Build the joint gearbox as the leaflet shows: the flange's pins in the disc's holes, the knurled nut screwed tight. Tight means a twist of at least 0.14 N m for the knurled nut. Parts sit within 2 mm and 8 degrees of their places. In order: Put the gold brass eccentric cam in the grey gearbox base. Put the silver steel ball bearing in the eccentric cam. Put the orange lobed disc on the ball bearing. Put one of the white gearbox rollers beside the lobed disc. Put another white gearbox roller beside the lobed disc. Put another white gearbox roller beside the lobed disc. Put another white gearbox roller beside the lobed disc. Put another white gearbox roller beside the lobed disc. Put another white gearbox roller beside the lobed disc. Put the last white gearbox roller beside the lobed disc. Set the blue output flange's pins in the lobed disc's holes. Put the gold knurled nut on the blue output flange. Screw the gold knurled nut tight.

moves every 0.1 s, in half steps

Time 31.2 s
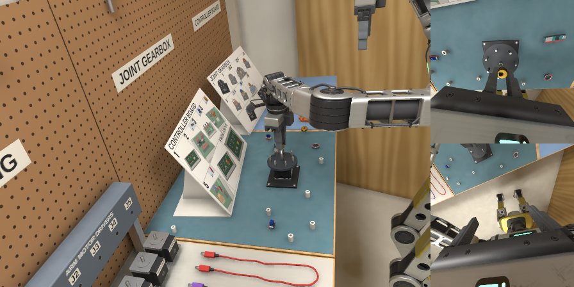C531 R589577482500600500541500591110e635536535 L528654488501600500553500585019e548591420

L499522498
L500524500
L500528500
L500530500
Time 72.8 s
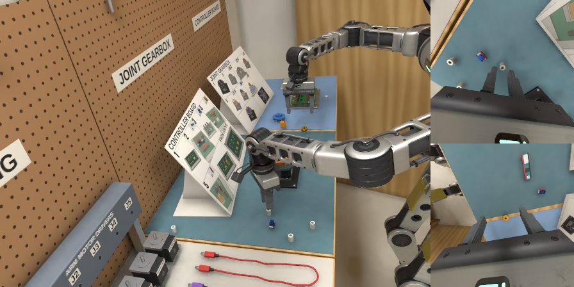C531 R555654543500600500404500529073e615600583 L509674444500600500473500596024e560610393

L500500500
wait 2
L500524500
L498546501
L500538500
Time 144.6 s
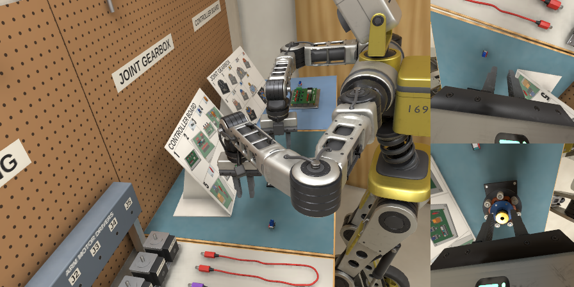C531 R528658488500600500600500493036e553602555 L495654433500600500403500524023e528601369

R500500500500396500500
R500500500500396500500
R500500500499396498500
R500500500499398498500
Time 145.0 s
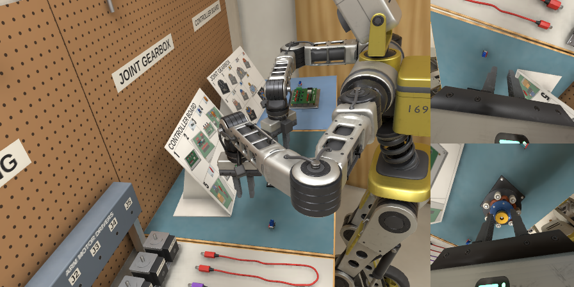C531 R528658488500600500576500565036e553602555 L495654433500600500403500524023e528601369

R500500500500398500500
R500500500500396500500
R500500500500396500500
R500500500500396500500
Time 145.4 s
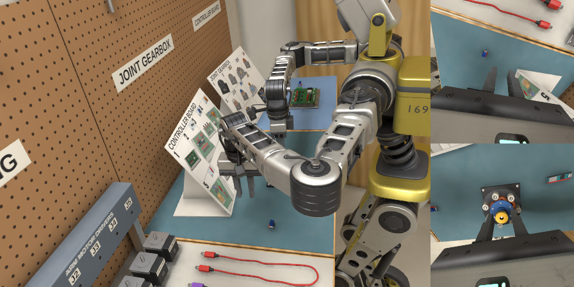C531 R528658488500600500518500598036e553601555 L495654433500600500403500524023e528601369

R500500500500396500500
R500500500500396500500
R500500500500396500500
R500500500500396500500
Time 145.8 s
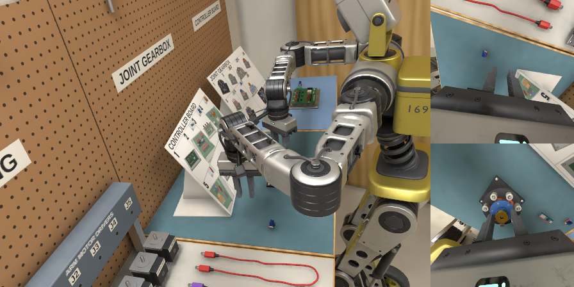C531 R528658488500600500435500576036e553601555 L495654433500600500403500524023e528601369

R500500500500404500500
R500500500500440500500
hold
hold
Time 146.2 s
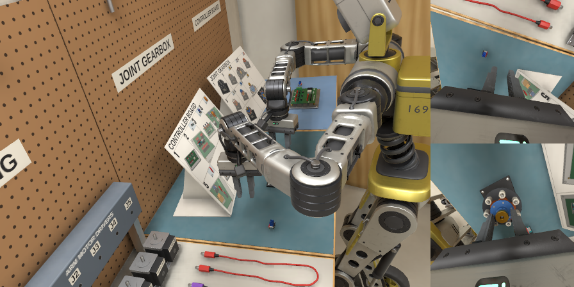C531 R528658488500600500412500548036e553601555 L495654433500600500403500524023e528601369

R500500500500500500464
hold
hold
R500502500
R500502500500508500500
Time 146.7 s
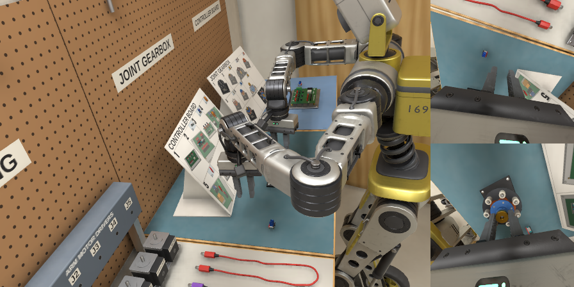C531 R528658488500600500412500548025e553601555 L495654433500600500403500524023e528601369

R500502500500544500500
R500502500500582500500
R498502501500600500500
R498502501500604500500
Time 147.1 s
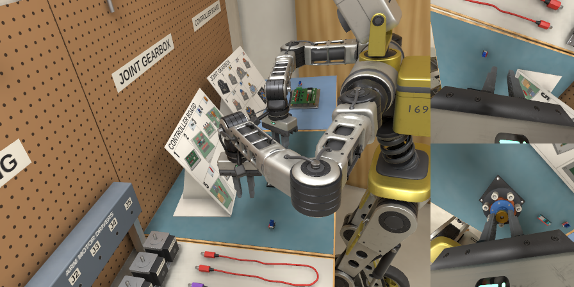C531 R528658488500600500447500585025e553601555 L495654433500600500403500524023e528601369

R498502501500604500500
R498502501500604500500e500506500
R498502501500604500500
R498502501500604500500
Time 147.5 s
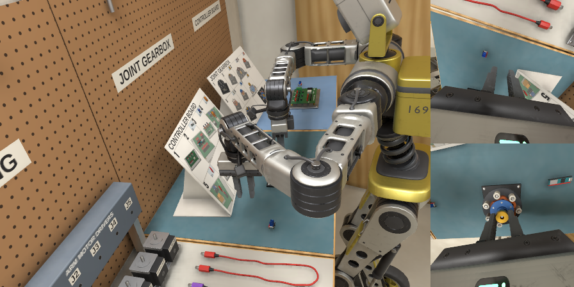C531 R528658487500600500522500598025e553602555 L495654433500600500403500524023e528601369

R498502501500606500500
R499502503500606500500
R499502503500604500500
R499500503500604500500
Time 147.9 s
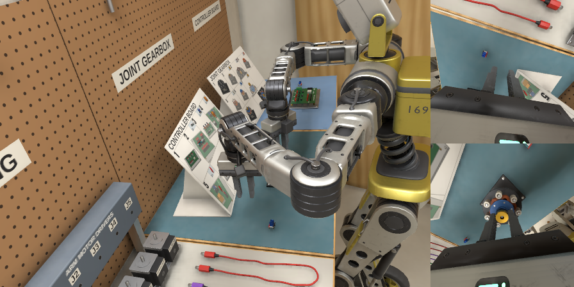C531 R528658487500600500584500554025e553602555 L495654433500600500403500524023e528601369

R499500503502604499500
R499500503502604499500
R500500504500604500500e501508502
R500500504500604500500
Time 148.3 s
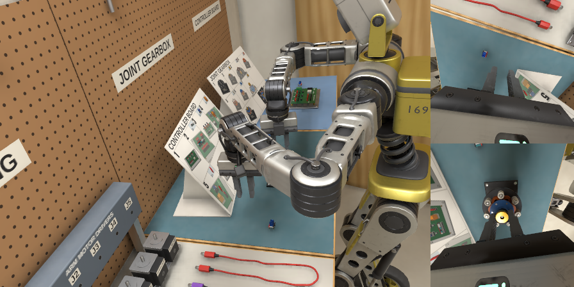C531 R527658487500600499598500479025e553603555 L495654433500600500403500524023e528601369

R500500504502604499500
R502500503502604499500
R502500503502604499500
R502500503502604499500
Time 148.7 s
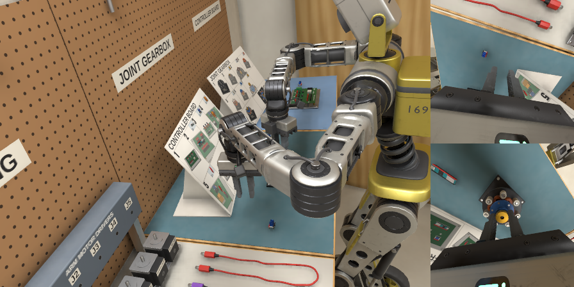C531 R527658487500600499562499422025e553603555 L495654433500600500403500524023e528601369

R502500503502604499500
R501500502500604500500
R501500502500604500500
R503500501502604499500
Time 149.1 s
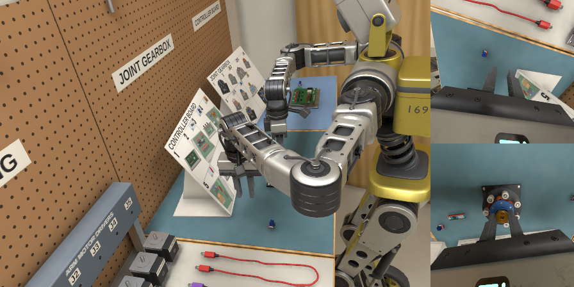C531 R527658487500600499479499402025e553603555 L495654433500600500403500524023e528601369

R503500501502604499500
R503500501500596500500e501508502
R503500501500560500500
R503500501500522500500
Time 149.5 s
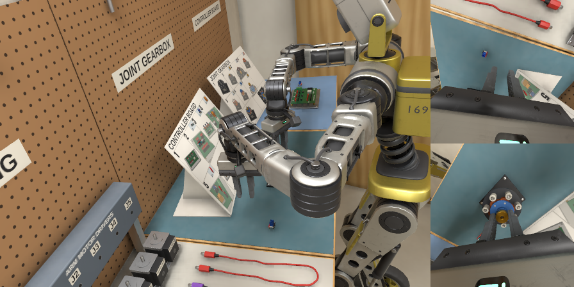C531 R527658488500600500425500434025e553604555 L495654433500600500403500524023e528601369

hold
hold
R502500499500542500500
R502500499500586500500
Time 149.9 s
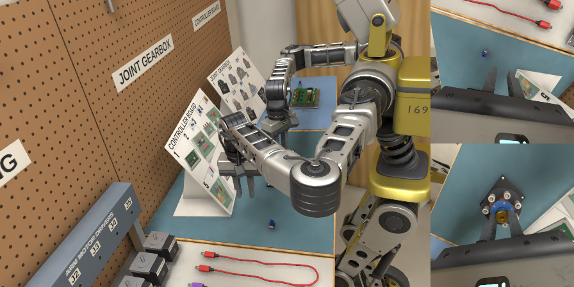C531 R527658488499600500416500446025e553604555 L495654433500600500403500524023e528601369

R500500500500602500500
R500500500500596500500
R500500500500560500500
R500500500500522500500
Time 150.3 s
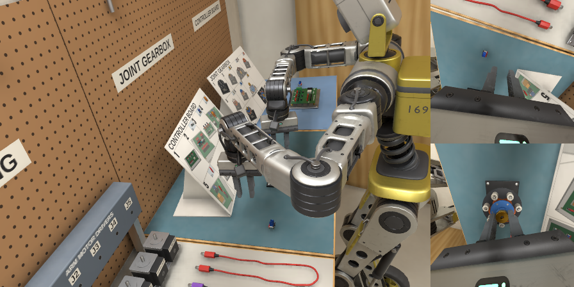C531 R528658488500600500400500507025e553605555 L495654433500600500403500524023e528601369

hold
hold
R500500500500500500511
hold
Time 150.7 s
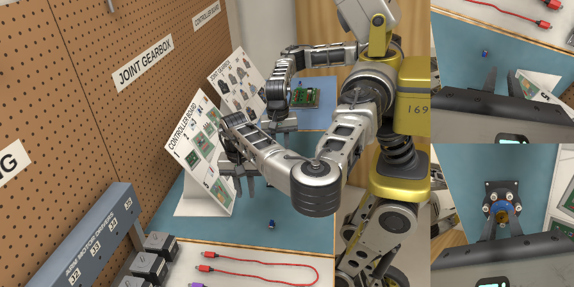C531 R528658488500600500400500508025e553605555 L495654433500600500403500524023e528601369

hold
hold
R500500500500492500500
R500500500500456500500
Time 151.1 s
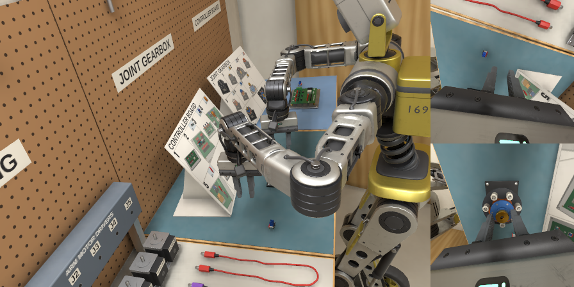C531 R528658488500600500400500508036e553605555 L495654433500600500403500524023e528601369

R500500500500418500500
R500500500500400500500
R500500500500396500500
R500500500500396500500
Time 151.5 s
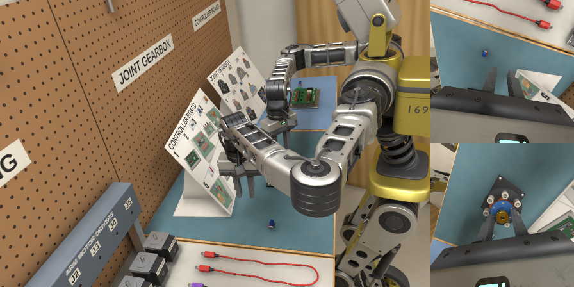C531 R528658488500600500414500450036e553604555 L495654433500600500403500524023e528601369

R500500500500396500500
R500500500500396500500
R500500500500396500500
R500500500500396500500
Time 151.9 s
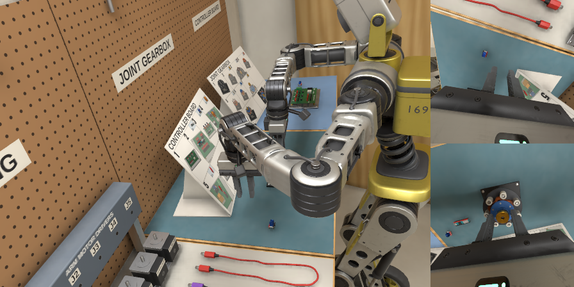C531 R528658488500600500484500401036e553603555 L495654433500600500403500524023e528601369

R500500500500396500500
R500500500500398500500
R500500500500398500500
R500500500502396499500
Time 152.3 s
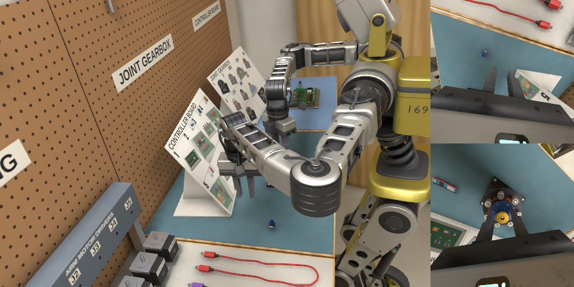C531 R528658488500600500558500418036e553603555 L495654433500600500403500524023e528601369

R500500500502396499500
R500500500500396500500
R500500500500396500500
R500500500500396500500
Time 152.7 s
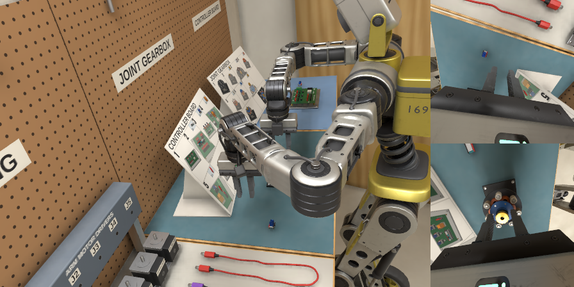C531 R528658488500600500599500483036e553602555 L495654433500600500403500524023e528601369

R500500500499396498500
R500500500499396498500
R498500501500396500500
R500500500500396500500
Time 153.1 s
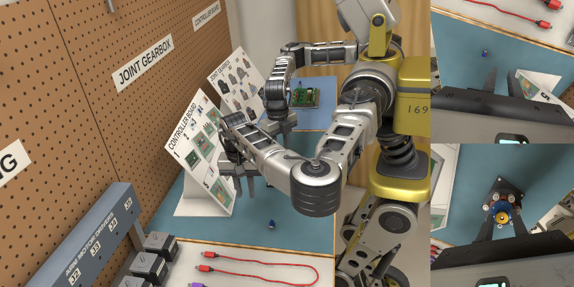C531 R528658488500600500587500549036e553602555 L495654433500600500403500524023e528601369

R500500500500396500500
R500500500500396500500
R500500500500396500500
R500500500500398500500
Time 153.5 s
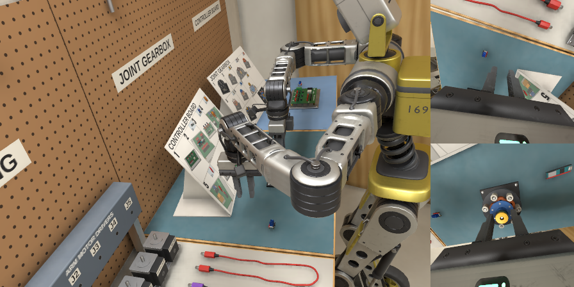C531 R528658488500600500517500598036e553602555 L495654433500600500403500524023e528601369

R500500500500398500500
R500500500500396500500
R500500500500396500500
R500500500500396500500
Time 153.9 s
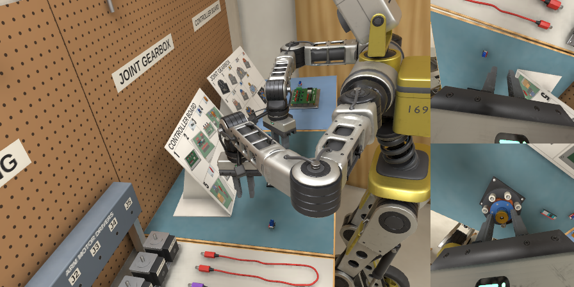C531 R528658488500600500443500582036e553601555 L495654433500600500403500524023e528601369

R500500500500404500500
R500500500500440500500
R500500500500478500500
hold
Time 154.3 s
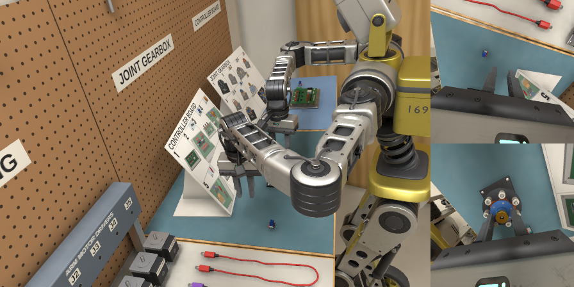C531 R528658488500600500412500548036e553601555 L495654433500600500403500524023e528601369

R500500500500500500464
hold
hold
hold
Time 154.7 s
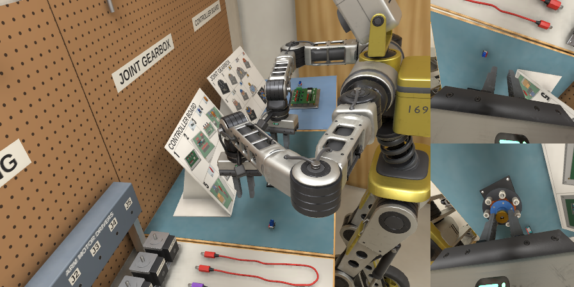C531 R528658488500600500412500548025e553601555 L495654433500600500403500524023e528601369

R500502500500508500500
R500502500500544500500
R500502500500582500500
R500502500500600500500
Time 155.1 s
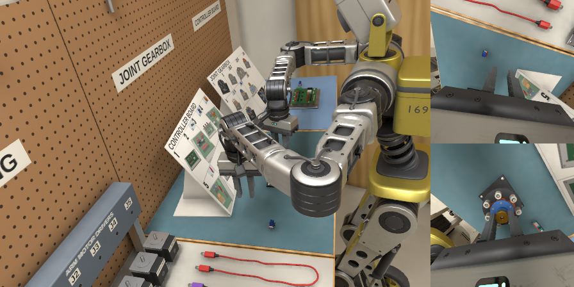C531 R528658488500600500431500573025e553601555 L495654433500600500403500524023e528601369

R498502501500604500500
R498500501500604500500
R498500501500604500500
R498500501500604500500
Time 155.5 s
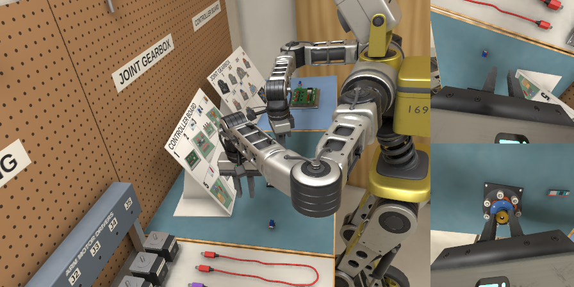C531 R528658487500600500502500600025e553601555 L495654433500600500403500524023e528601369

R498500501500604500500e501506502
R499500503500604500500
R499500503500604500500
R499500503500604500500
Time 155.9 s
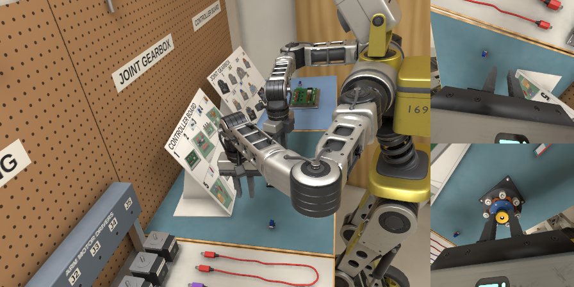C531 R528658487500600500572500569025e553602555 L495654433500600500403500524023e528601369

R499500503500604500500
R499500503500604500500
R499500503500606500500
R499500503500606500500
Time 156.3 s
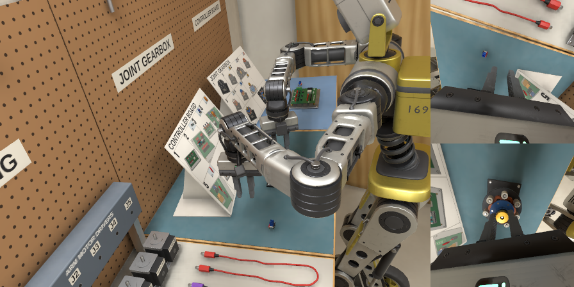C531 R528658487500600500600500508025e553602555 L495654433500600500403500524023e528601369

R500500504502604499500
R500500504502604499500e501508502
R502500503502604499500
R502500503500604500500
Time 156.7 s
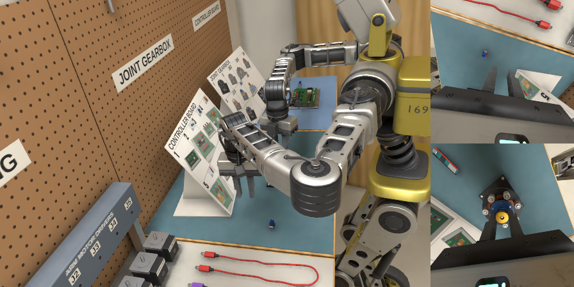C531 R527658487500600499576499435025e553604555 L495654433500600500403500524023e528601369

R501500502502604499500
R501500502502604499500
R501500502500604500500
R501500502500604500500
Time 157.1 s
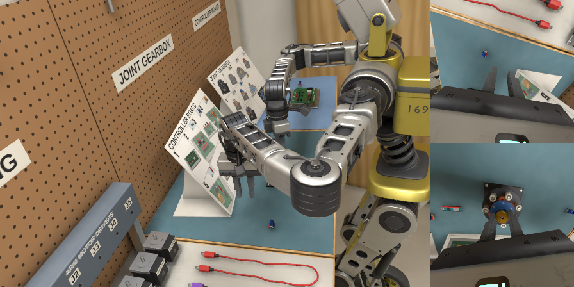C531 R527658487500600499498499400025e553604555 L495654433500600500403500524023e528601369

R501500502500604500500
R501500502500602500500
R501500502500596500500
R501500502500560500500
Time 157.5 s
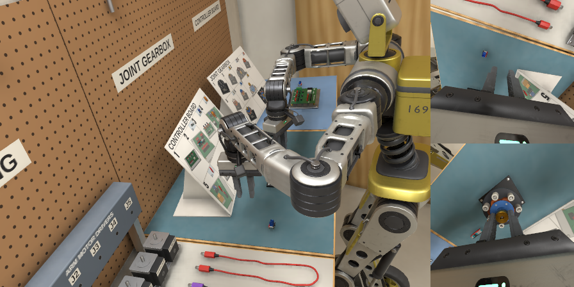C531 R527658488500600500430499429025e553604555 L495654433500600500403500524023e528601369

R501500502500522500500
hold
hold
R500500500500542500500
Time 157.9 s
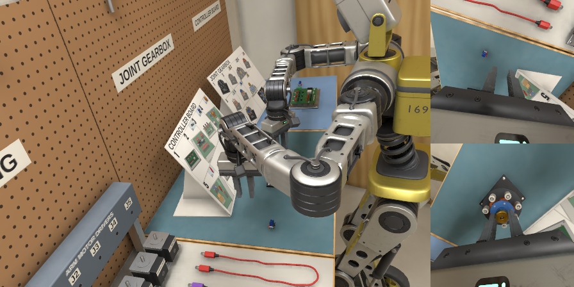C531 R527658488500600500423499436025e553604555 L495654433500600500403500524023e528601369

R500500500500586500500
R500500500500602500500
R500500500500596500500
R500500500500560500500
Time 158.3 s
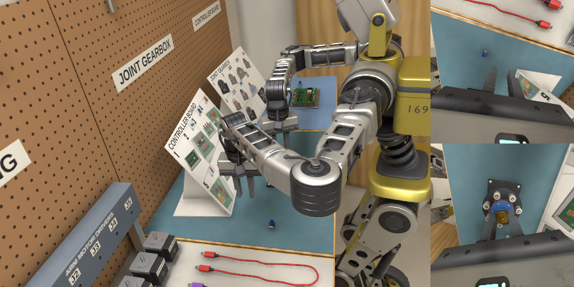C531 R528658488500600500400500490025e553605555 L495654433500600500403500524023e528601369

R500500500500522500500
hold
hold
R500500500500500500511
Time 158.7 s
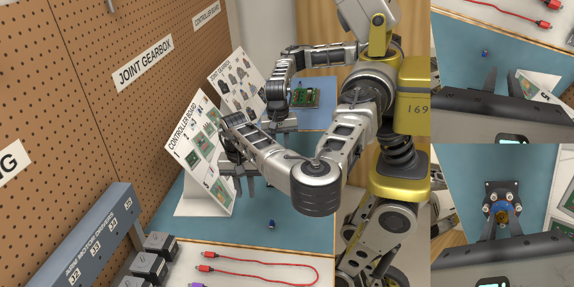C531 R528658488500600500400500508025e553605555 L495654433500600500403500524023e528601369

hold
R500500500500492500500
R500500500500456500500
R500500500500418500500
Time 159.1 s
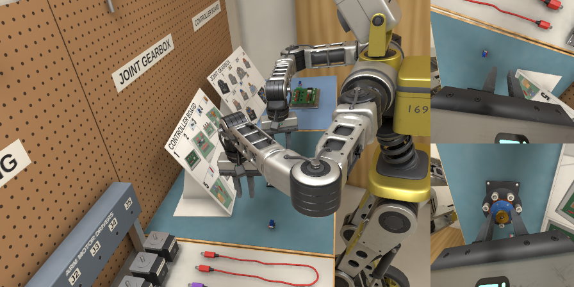C531 R528658488500600500400500494036e553605555 L495654433500600500403500524023e528601369

R500500500500400500500
R500500500500396500500
R500500500500396500500
R500500500500396500500
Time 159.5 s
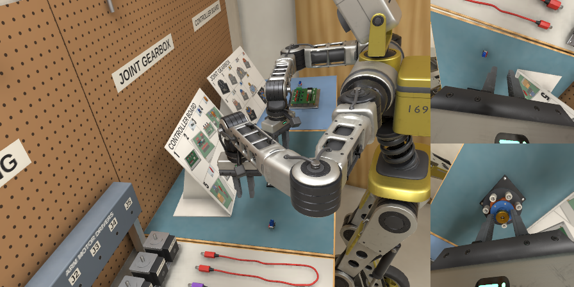C531 R528658488500600500432500427036e553604555 L495654433500600500403500524023e528601369

R500500500500396500500
R500500500500398500500
R500500500500398500500
R500500500500396500500
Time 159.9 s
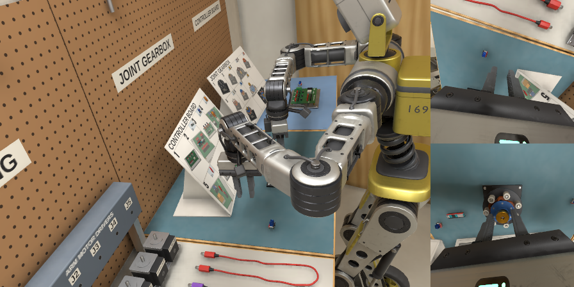C531 R528658488500600500503500400036e553603555 L495654433500600500403500524023e528601369

R500500500500396500500
R500500500500396500500
R500500500500396500500
R500500500500396500500
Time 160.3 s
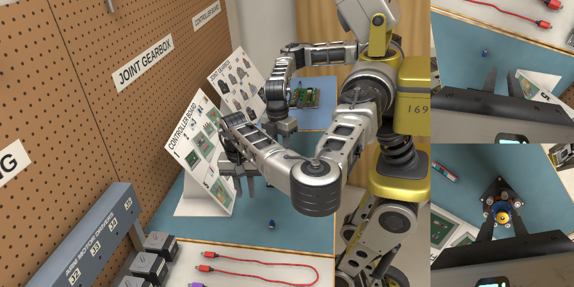C531 R528658488500600500565500424036e553603555 L495654433500600500403500524023e528601369

R500500500500396500500
R500500500500396500500
R500500500500396500500
R500500500500396500500
